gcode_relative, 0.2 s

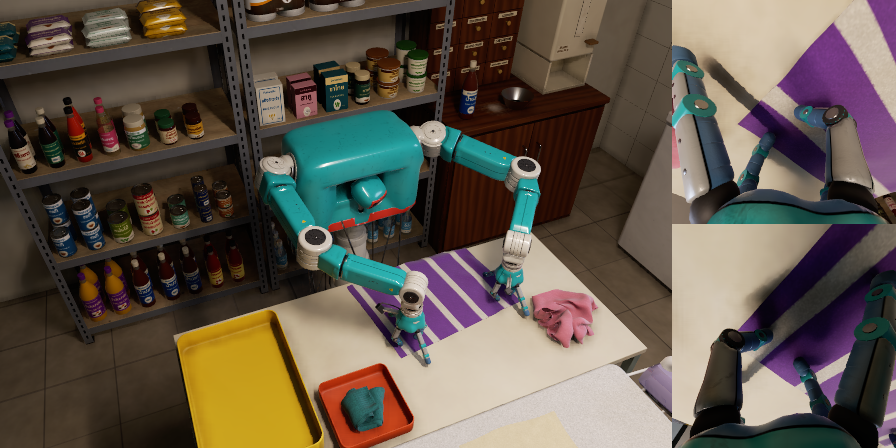R 560 -52 13, 0 0 -100, -11 99 0, 36, tips 0 -25 123, 96 0 109, 0 25 122, -96 0 108. L 520 299 13, 1 0 -100, 11 -99 0, 34, tips 0 24 123, 96 0 108, 0 -24 123, -94 0 111. Base. Camera 1437 -592 1307, -72 27 -64, 37 93 -2

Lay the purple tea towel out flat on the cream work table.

T1 G91 G1 X1.0 Y-2.8 Z-0.2 A0.0 B0.0 C-0.7 S29.4
T1 M100 (thumb) 0.0 4.5 -1.8
T1 M100 (index) -1.2 0.0 1.1
T1 M100 (middle) 0.0 -6.2 -2.0
T1 M100 (ring) 1.5 0.0 1.5
T2 G91 G1 X5.3 Y-2.2 Z0.0 A0.2 B0.0 C-0.6 S36.1
T2 M100 (middle) 0.0 -1.0 1.3
